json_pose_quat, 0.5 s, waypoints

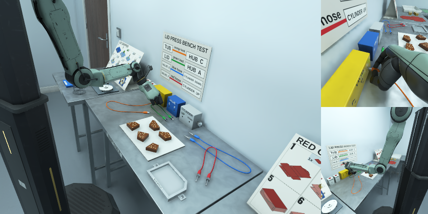R 568 -249 33, 49 -16 -86, -49 -86 -12, 0, tips 21 43 128, 24 68 132, 8 54 76, -13 52 68. Base. Camera -461 -766 641, 79 38 -49, 48 -88 8
{"arm": {"position": [0.568, -0.249, 0.033], "rotation": [0.009, 0.927, -0.262, 0.267], "gripper": 0.000, "thumb": [0.021, 0.043, 0.128], "index": [0.024, 0.068, 0.132], "middle": [0.008, 0.054, 0.076], "ring": [-0.013, 0.052, 0.068]}, "base": [0.000, 0.000, 0.000]}

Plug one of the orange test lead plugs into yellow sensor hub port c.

{"arm": {"position": [0.576, -0.252, 0.037], "rotation": [0.010, 0.926, -0.264, 0.269], "thumb": [0.027, 0.069, 0.111], "index": [0.030, 0.042, 0.112], "ring": [-0.013, 0.051, 0.068]}, "base": [0.000, 0.000, 0.001]}
